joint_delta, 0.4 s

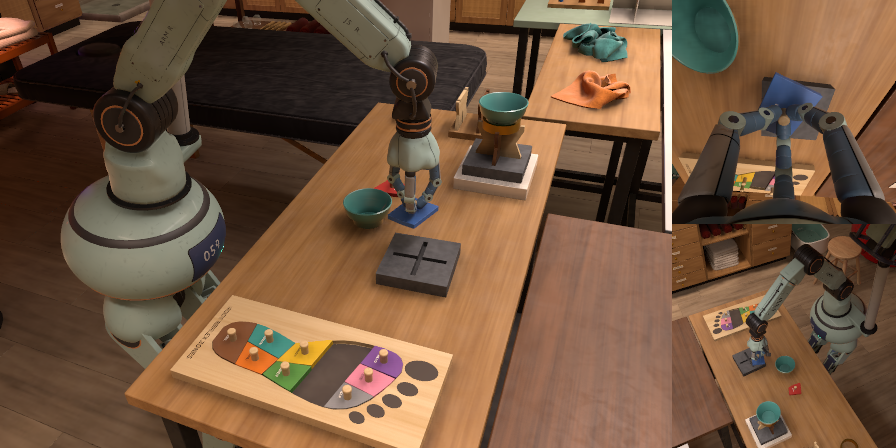R joints -6 26 101 -1 46 33, 489 52 963, 0 0 -100, 89 -45 0, 6, tips 0 -12 145, 10 5 146, -9 5 146. Torso joints 287. Base. Camera 661 -844 1570, -28 77 -58, 95 30 -7

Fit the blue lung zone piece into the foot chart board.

R576484530510487399494t500514493i482490487m519489487
